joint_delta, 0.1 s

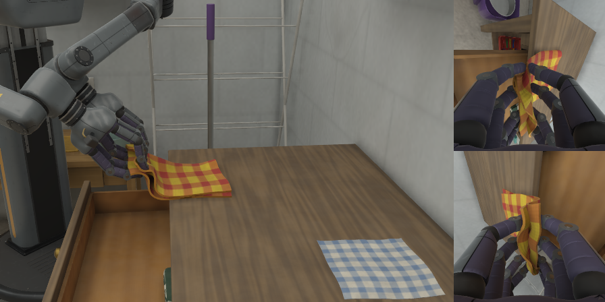R joints 39 60 -64 88 -79 34 -49, 670 -174 856, 42 56 -71, -44 -56 -70, 1, tips 22 -9 177, 22 11 177, -22 8 177, -22 -12 176. L joints 73 -5 -101 67 -136 98 128, 590 -98 849, 44 47 -76, 48 59 65, 0, tips 22 4 176, 22 -16 176, -22 -11 176, -22 7 175. Torso joints 704. Camera 1467 -866 1314, -57 73 -38, 79 62 1

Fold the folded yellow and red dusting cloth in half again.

R591464460486393589632499t500536477i500449464m500452464r500548467 L508554532532532471477499t500466477i500550466m500549466r500454466
